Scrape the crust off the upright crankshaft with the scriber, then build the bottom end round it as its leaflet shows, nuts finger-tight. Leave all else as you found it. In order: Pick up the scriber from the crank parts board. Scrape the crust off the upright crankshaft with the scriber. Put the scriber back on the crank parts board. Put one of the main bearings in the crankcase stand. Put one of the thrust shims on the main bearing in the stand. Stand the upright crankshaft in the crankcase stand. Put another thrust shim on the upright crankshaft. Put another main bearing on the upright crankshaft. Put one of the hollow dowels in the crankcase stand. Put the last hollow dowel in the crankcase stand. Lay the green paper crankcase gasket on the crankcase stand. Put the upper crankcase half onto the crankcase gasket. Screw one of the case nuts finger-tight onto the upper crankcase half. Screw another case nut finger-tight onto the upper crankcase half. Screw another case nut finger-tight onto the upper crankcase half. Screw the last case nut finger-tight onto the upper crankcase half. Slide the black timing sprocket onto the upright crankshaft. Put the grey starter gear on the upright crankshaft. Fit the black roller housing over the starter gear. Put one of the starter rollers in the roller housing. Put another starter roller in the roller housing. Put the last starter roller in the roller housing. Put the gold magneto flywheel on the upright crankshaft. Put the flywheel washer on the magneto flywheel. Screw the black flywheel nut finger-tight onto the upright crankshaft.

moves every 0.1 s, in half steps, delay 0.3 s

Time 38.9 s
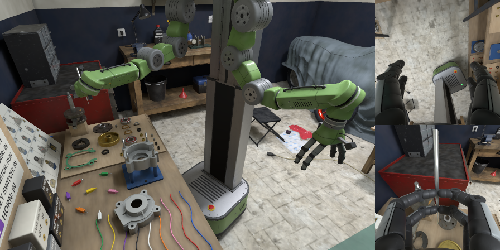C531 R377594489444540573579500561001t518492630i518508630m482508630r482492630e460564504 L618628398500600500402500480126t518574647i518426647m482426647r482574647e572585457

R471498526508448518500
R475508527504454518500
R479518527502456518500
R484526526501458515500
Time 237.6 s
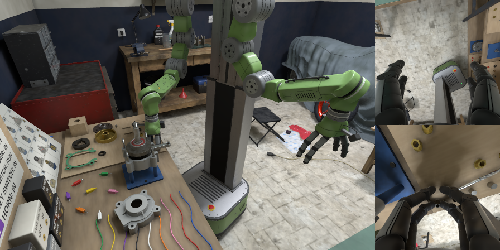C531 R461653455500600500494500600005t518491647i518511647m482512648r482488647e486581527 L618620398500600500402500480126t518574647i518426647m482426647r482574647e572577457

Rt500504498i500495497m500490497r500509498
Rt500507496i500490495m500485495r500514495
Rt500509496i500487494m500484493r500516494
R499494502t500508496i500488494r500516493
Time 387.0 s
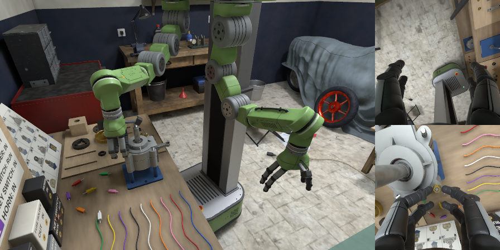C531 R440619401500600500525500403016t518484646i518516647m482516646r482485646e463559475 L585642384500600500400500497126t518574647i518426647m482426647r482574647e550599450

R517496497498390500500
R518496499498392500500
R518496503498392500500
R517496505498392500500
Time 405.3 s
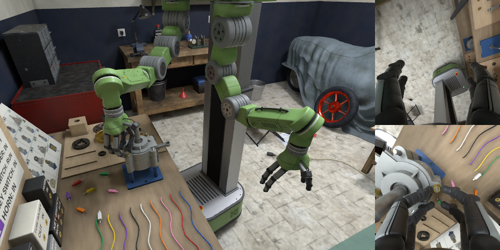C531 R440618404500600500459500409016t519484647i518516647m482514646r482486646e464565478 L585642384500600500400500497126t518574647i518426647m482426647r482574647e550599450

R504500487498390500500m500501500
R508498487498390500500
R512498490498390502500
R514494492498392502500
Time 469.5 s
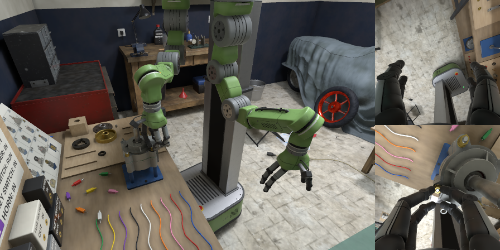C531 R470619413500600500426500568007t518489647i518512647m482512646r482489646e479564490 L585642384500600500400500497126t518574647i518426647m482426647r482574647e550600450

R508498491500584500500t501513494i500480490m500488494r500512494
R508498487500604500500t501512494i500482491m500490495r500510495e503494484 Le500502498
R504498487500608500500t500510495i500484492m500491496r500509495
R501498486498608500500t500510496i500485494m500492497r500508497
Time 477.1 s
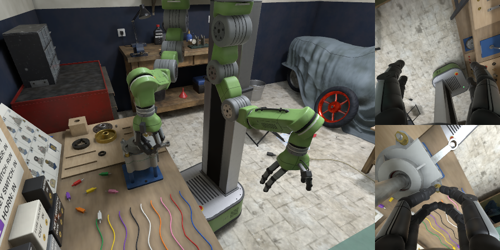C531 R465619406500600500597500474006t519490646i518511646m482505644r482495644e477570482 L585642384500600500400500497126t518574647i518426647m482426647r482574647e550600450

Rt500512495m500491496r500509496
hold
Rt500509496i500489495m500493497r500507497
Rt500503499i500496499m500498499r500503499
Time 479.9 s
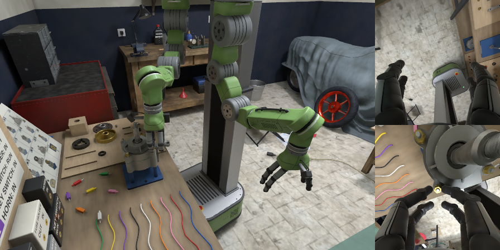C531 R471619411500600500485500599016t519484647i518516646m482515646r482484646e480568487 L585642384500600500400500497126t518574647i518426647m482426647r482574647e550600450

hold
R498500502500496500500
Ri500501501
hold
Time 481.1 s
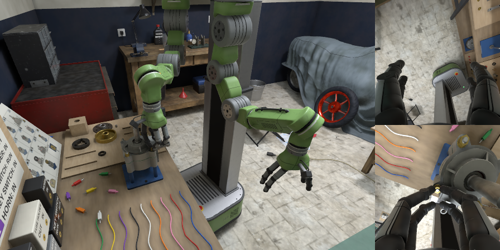C531 R470619413500600500426500567007t519489647i518512647m482510646r482489646e479566490 L585642384500600500400500497126t518574647i518426647m482426647r482574647e550600450

R502500502500512500500t500512495i500482492m500488495r500512495
R506506499500548500500t500506497i500487494m500491496r500509496
R509506494500584498500t499504498i500489495m500493497r500507497
R508506489500604498500t500503499i500492497m500495498r500505498
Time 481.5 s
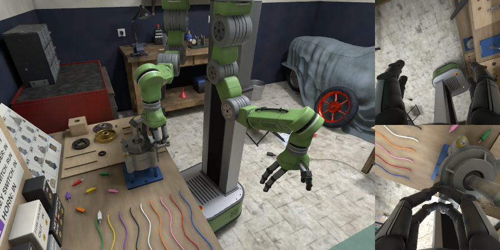C531 R469618413500600499428500569000t519494645i518508645m482505644r482495644e479566490 L585642384500600500400500497126t518574647i518426647m482426647r482574647e550600450

R506506487502608498500t500501499i500494497m500496498r500503498
R505506485502610498500t500501500i500495498m500497499r500502499
R501506486500610500500t499500500m500498499r500502499
R499506486500610500500t500501500i500494498m500497498r500504498
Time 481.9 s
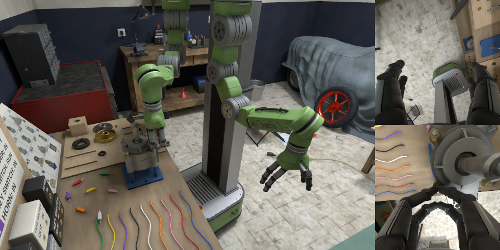C531 R471618411500600499478501598000t519494645i518509646m482506645r482494645e479568488 L585642384500600500400500497126t518574647i518426647m482426647r482574647e550600450

R494506487500608498500i500493498
R492506488500608498500
R489506492500608500500m500496499
R487506494500610500500i500492497m500495498r500505498
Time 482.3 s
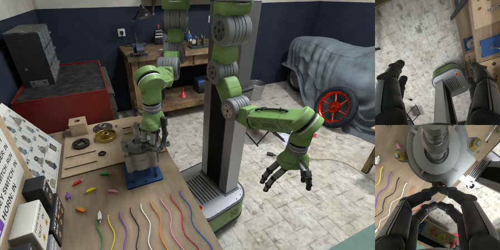C531 R470618408499600500553500585000t519495644i518509645m482506645r482493645e479568484 L585642384500600500400500497126t518574647i518426647m482426647r482574647e550600450

R484506497498610500500
R482506499498610500500r500504498
R483506503498608500500i500493498r500504499
R482506507500608500500
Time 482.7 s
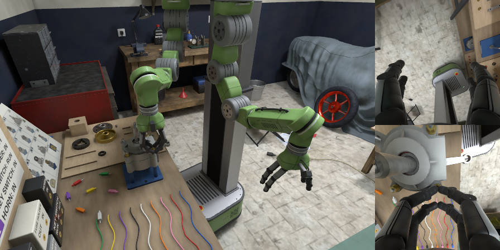C531 R468618406500600501597500523000t519494645i518509645m482506645r482494644e478569481 L585642384500600500400500497126t518574647i518426647m482426647r482574647e550600450

R486506510500602500500
R490506508500566500500i500495498m500496499
R495506505500528500500m500497499r500503499
Rt499501500i500496499
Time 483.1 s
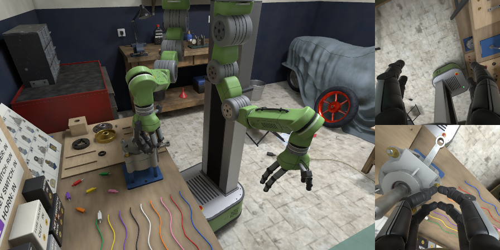C531 R464618406500600500586500449000t519494645i518508645m482506645r482493645e476571481 L585642384500600500400500497126t518574647i518426647m482426647r482574647e550600450

Ri500497499m500498499r500502499
hold
Rt500499501i500500499m500501500r500499500
Rt500494501i500505501m500506501r500494501
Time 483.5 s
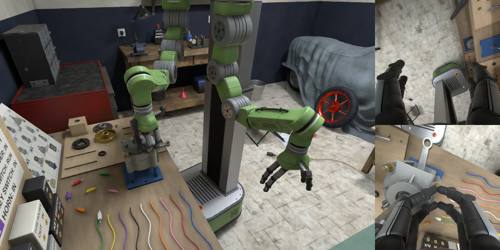C531 R464618407501600500573500432000t519493645i518507645m482507645r482493645e475571481 L585642384500600500400500497126t518574647i518426647m482426647r482574647e550600450

Rt500491501i500508501m500509501r500491501
R499506504t499490502i500508502
Rt499490503i500506501
R501502504498492500500t499494502i500502501
R508500499498456500500t500499500i500501500r500499501
R513500496498416500500t500501500
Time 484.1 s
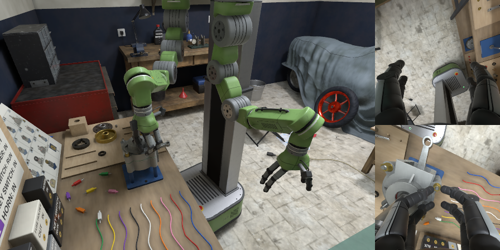C531 R463619407500600501573500432014t518485646i518515647m482515646r482485646e475572481 L585642384500600500400500497126t518574647i518426647m482426647r482574647e550600450

R517500497500396500500t500502500
R516500499500392500500
R518500501498392500500
R517500505498390500500
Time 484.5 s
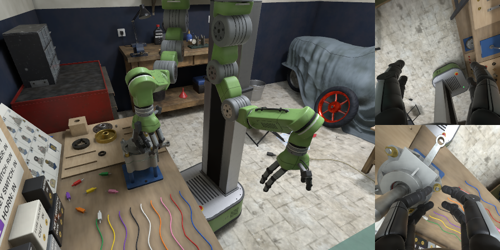C531 R465618406500600500594500466017t518483647i518516647m482516646r482484647e476571481 L585642384500600500400500497126t518574647i518426647m482426647r482574647e550600450

R516500511498390500500
R514498513500392500500
R512498514500392500500
R511498516500392500500
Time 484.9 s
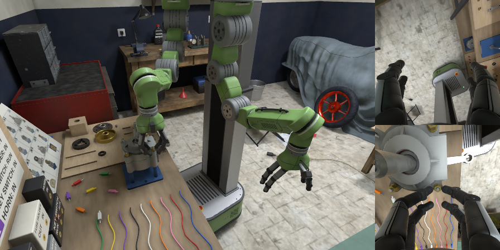C531 R468619406500600500590500543017t518484647i518516647m482516646r482484647e478570482 L585642384500600500400500497126t518574647i518426647m482426647r482574647e550600450

R509498520498390500500
R504498521498390500500
R500498520500392500500
R496500520500392500500e499484514 Le500502498
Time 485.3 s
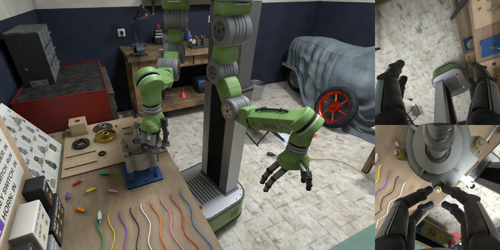C531 R471619409500600500534500594017t518484647i518517647m482516646r482484647e479569484 L585642384500600500400500497126t518574647i518426647m482426647r482574647e550600450

R493500517500392500500
R491498515500398500500
R494500511500434500500
R497500506500474500500
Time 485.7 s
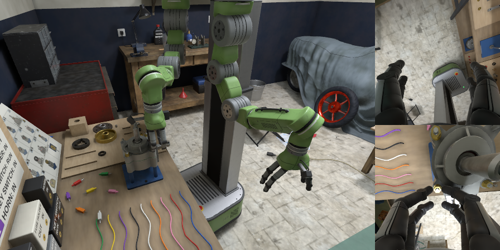C531 R471619412500600500458500591016t518484647i518516646m482516646r482484647e479568488 L585642384500600500400500497126t518574647i518426647m482426647r482574647e550600450

hold
hold
Rt500503500i500497500m500498500r500503500
Rt500506500i500495500m500496500r500506500
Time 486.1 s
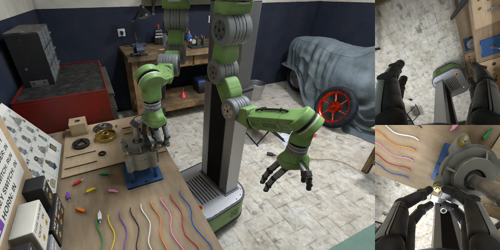C531 R470618414500600500426500567017t518484647i518516646m482516646r482484647e479566490 L585642384500600500400500497126t518574647i518426647m482426647r482574647e550600450

hold
Rt500504500i500495500m500496500
Rt500505498i500494498m500495498r500506497
Rt500512495i500484493m500485494r500516493
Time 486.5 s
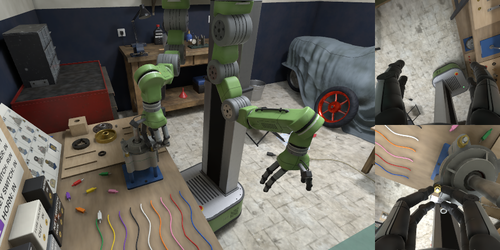C531 R470618413500600500426500568010t518488647i518514647m482514646r482488647e479566490 L585642384500600500400500497126t518574647i518426647m482426647r482574647e550600450

Rt500515493i500480490m500481491r500521490
R500496502500504500500t500512494i500484492m500488494r500513494
R502498502500512500500t500510496i500487494m500491496r500509496
R505498497500548500500t500508496i500489495m500494497r500506497
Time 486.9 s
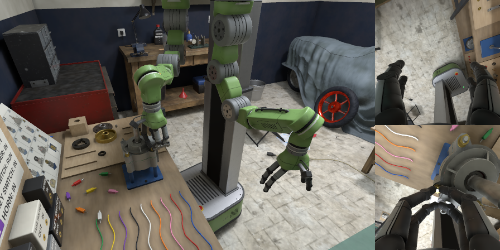C531 R470619413500600500426500568004t518491646i518510646m482507644r482495644e479566490 L585642384500600500400500497126t518574647i518426647m482426647r482574647e550600450

R507500493500584500500t500507497i500490496m500495498r500505498
R508498489500604500500i500491497m500496499r500504499
R504500487500608502500m500496499
R503500486500608502500r500504498
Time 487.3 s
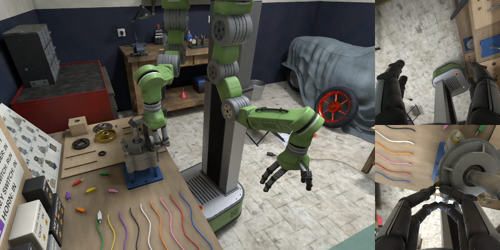C531 R470619413500600500444500583006t518490647i518512646m482507644r482495644e479567489 L585642384500600500400500497126t518574647i518426647m482426647r482574647e550600450

R498500487500608500500t501507497i500490496
R496498487498608500500i500490496m500497498r500503498
R492498488498608500500i500491497m500497499
R490500490500608500500r500503499
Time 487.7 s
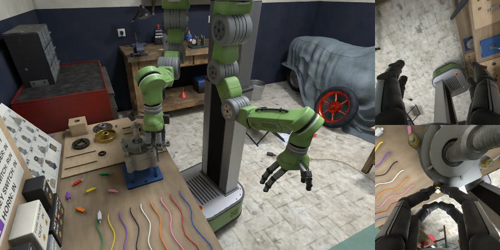C531 R471619409500600500517500599008t518489647i518513647m482508645r482495645e480568486 L585642384500600500400500497126t518574647i518426647m482426647r482574647e550600450

R487500492500608500500i500489496m500496498r500504498
R487498496500608500500t500508497m500495498r500505498
R486498497498608500500
R484500501500608500500
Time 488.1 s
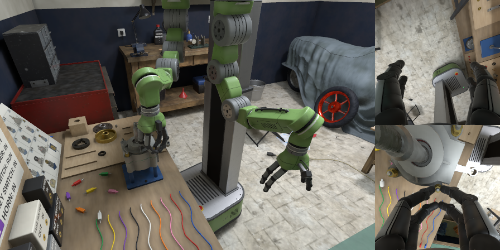C531 R469619407500600500582500558009t519489647i518513647m482508645r482495645e478569483 L585642384500600500400500497126t518574647i518426647m482426647r482574647e550600450

R485498503500608500500
R484498507500608500500t500506498i500491497m500497499r500503499
R486498510500602500500t500506498i500492497m500498499r500502499
R492500509500566500500m500498499r500502499
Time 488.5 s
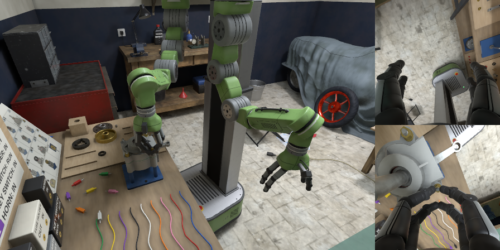C531 R466619406500600500599500484006t519490647i518512647m482507645r482496644e477570481 L585642384500600500400500497126t518574647i518426647m482426647r482574647e550600450

Rt500505498i500494498m500499500r500501500
R502500502500504502500t500504498i500496498m500501500r500499500
R502500502i500496499r500499501
Rt500504498m500501500
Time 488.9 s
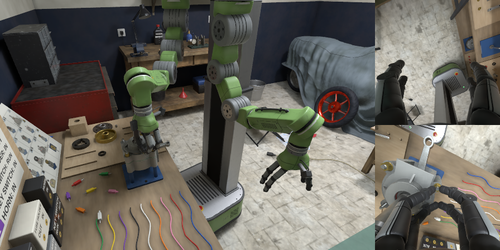C531 R463619407501600500574500432006t519490647i518511647m482507645r482495645e475572482 L585642384500600500400500497126t518574647i518426647m482426647r482574647e550600450

Rt500504499i500496499m500499500r500501500
Rt500502499i500498499r500501499
Rt500498500i500501500m500501500r500499499
Rt500497500i500502500m500502500r500497500
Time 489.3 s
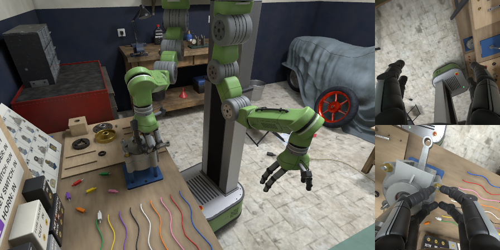C531 R463618407500600500573500432009t519488647i518512647m482509645r482494646e476572482 L585642384500600500400500497126t518574647i518426647m482426647r482574647e550600450

Rt500496500i500503500m500503500r500496500
Rt500496500i500504500m500505501r500493501
Ri500502500r500494501
Rm500503501r500495501
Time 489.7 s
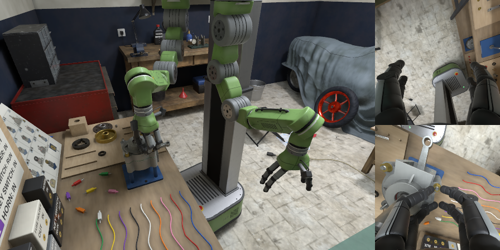C531 R464619407500600500573500432011t519487647i518513647m482510645r482492645e476572482 L585642384500600500400500497126t518574647i518426647m482426647r482574647e550600450

R502500502500492500500m500502500
R506500499500456500500r500498500
R511500496498416500500m500501500
R515500497498396500500t500501500r500499500
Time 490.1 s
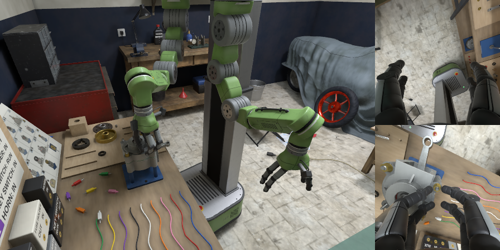C531 R463618407500600500574500432016t519484647i518516647m482514646r482486646e476572482 L585642384500600500400500497126t518574647i518426647m482426647r482574647e550600450

R516500499500392500500
R518500501500390500500
R517500505500390500500
R516500511500392500500
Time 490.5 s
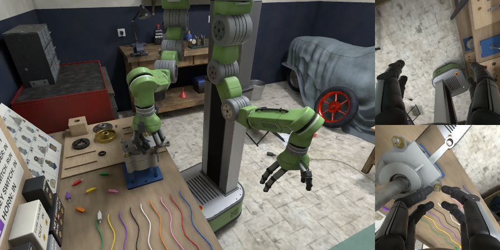C531 R466618406500600500599500484016t519484647i518516647m482515646r482485646e476571481 L585642384500600500400500497126t518574647i518426647m482426647r482574647e550600450

R516498513498392500500
R514498515498390500500
R509498518500390500500
R507498520500390500500
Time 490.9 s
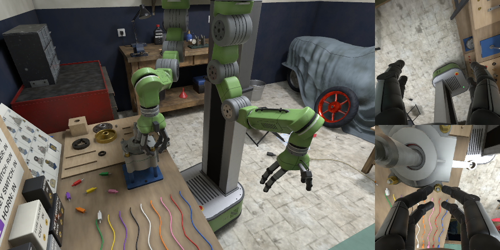C531 R469619407500600500581500559016t519484647i518516647m482515646r482485646e478569482 L585642384500600500400500497126t518574647i518426647m482426647r482574647e550600450

R505498519500392500500
R501498518500392500500
R497498518500392500500i500501500
R492498519500392500500
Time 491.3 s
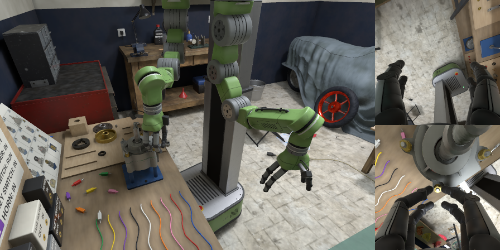C531 R471619410500600499515501599016t519484647i518516647m482515646r482485646e479570485 L585642384500600500400500497126t518574647i518426647m482426647r482574647e550600450

R493500517500398500500e497482514 Le500502498
R494500511500434500500
hold
R498502502500496500500
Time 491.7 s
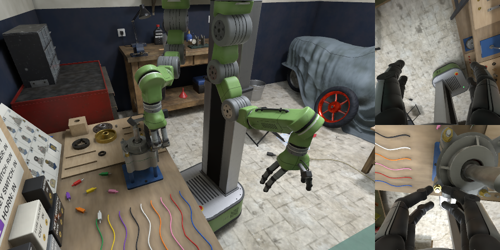C531 R470619413500600500441500581016t519484647i518516646m482515646r482485646e479568489 L585642384500600500400500497126t518574647i518426647m482426647r482574647e550600450

hold
hold
Rt500503500i500498500m500498500r500502500
Rt500505500i500496500m500496500r500504500
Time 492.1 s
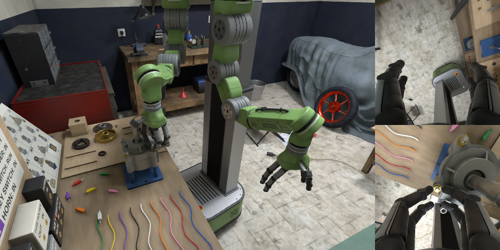C531 R470618414500600500426500567016t519484647i518516646m482515646r482485646e479566490 L585642384500600500400500497126t518574647i518426647m482426647r482574647e550601450

Rt500505500i500496500
Ri500496500m500496500r500504500
Rt500504498i500495498m500496498r500504498
Rt500512495i500484493m500485493r500515493
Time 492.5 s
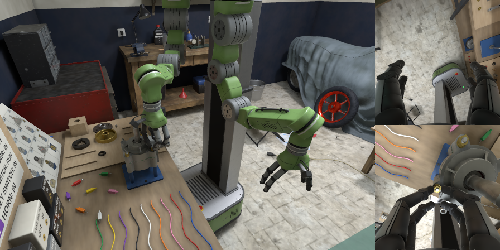C531 R470618414500600500426500567011t519488647i518514646m482513646r482487646e479566490 L585642384500600500400500497126t518574647i518426647m482426647r482574647e550601450

Rt500517491i500476488m500477488r500523488
R502496502500504500500t500515492i500480490m500482491r500518491
R504500503500514500500t500510496i500483492m500486494r500514494
R504504499500548500500m500487494
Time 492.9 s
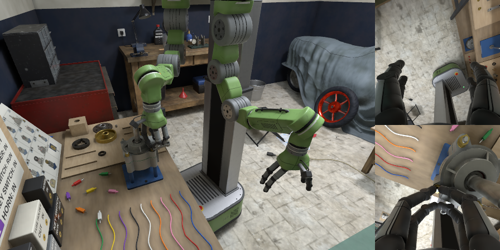C531 R470619413500600500426500567001t519492645i518509645m482506644r482494644e479567490 L585642384500600500400500497126t518574647i518426647m482426647r482574647e550601450

R507504493500584498500t500508496i500484492m500488494r500512494
R508504489502604498500t500506497i500487493m500490495r500510495
R506504487502608498500t500504498i500489495m500493497r500507497
R503504486502610500500t500503499i500491496m500494498r500506498
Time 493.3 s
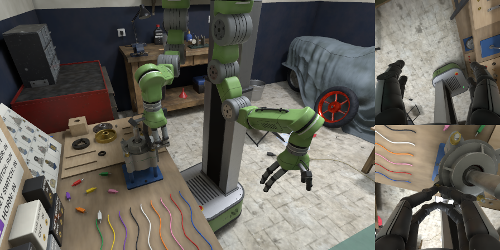C531 R470618413500600499443501582000t519495644i518509646m482505644r482494644e479567490 L585642384500600500400500497126t518574647i518426647m482426647r482574647e550601450

R501504486500610500500i500491496m500495498r500505498
R496504487500610500500t500502499i500492497m500495498r500505498
R494504489500608498500i500493497m500496498r500504498
R492504488500608498500t500501500
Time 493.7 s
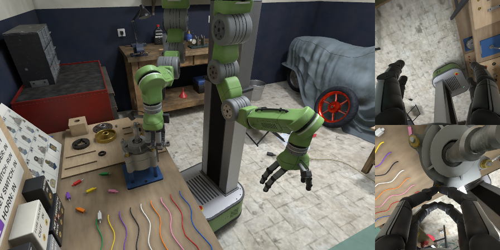C531 R471618409500600500517500598000t519495644i518509646m482506645r482494645e479568486 L585642384500600500400500497126t518574647i518426647m482426647r482574647e550601450

R489504492498610500500i500494498m500497499r500503499
R487504494498610500500
R484504497500610500500m500496498r500504498
R484504499500608500500
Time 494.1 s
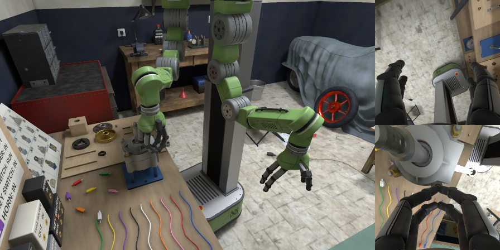C531 R469618407500600500581500558000t519495644i518509645m482506645r482494645e478568482 L585642384500600500400500497126t518574647i518426647m482426647r482574647e550601450

R483504503500608500500t499501500i500495498m500497499r500503499
R484504507498610500500m500498499r500502499
R486504510498602500500i500496498
R491504506500566500500t499501499m500498499
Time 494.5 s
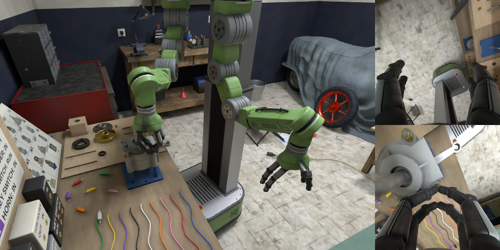C531 R466618406500600500599500485000t519494645i518509645m482506644r482494645e477569481 L585642384500600500400500497126t518574647i518426647m482426647r482574647e550601449

R497504504500528500500r500502499
R500504502i500495498m500497499r500503499
Rt500505498i500492497m500494497r500506497
Rt500506498i500491497m500492497r500508497
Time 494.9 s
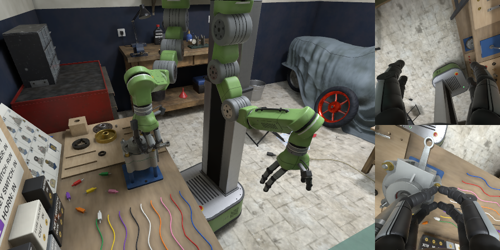C531 R464618407501600500574500433000t519493645i518509645m482507645r482493645e475571481 L585642384500600500400500497126t518574647i518426647m482426647r482574647e550601449

Rt500502499i500495498m500497498r500504498
Rt500496501i500502500m500504501r500496501
Rt500492501i500507501m500509502r500491502
R499504504t499491502i500508502m500509502r500491502
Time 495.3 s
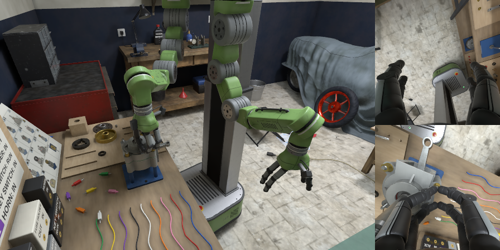C531 R464618407501600500574500432000t519493645i518508645m482506644r482494644e475571481 L585642384500600500400500497126t518574647i518426647m482426647r482574647e550601449

Rt499490503i500507502
R501502504500494500500t500493502i500503501
R506500499500456500500t500498500
R513500496498416500500t500501500
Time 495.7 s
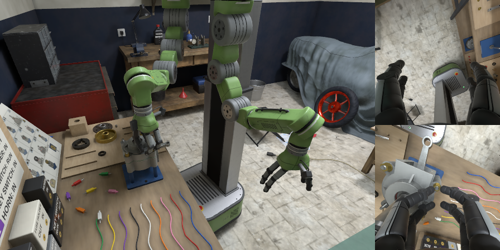C531 R463619407500600500574500432013t518485646i518514646m482514646r482486646e475571482 L585642384500600500400500497126t518574647i518426647m482426647r482574647e550601449

R517500497498396500500
R518500499498392500500
R518500501500390500500
R517500505500390500500
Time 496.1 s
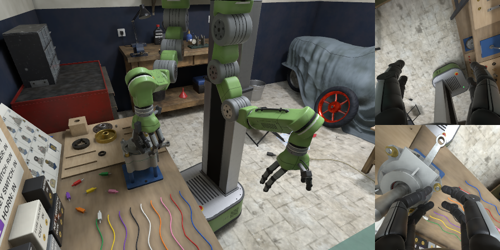C531 R465618406500600500594500466017t518483647i518516647m482516646r482484646e476571481 L585642384500600500400500497126t518574647i518426647m482426647r482574647e550601450

R517500509498392500500
R514498513498392500500
R511496516498390500500
R511498518500390500500
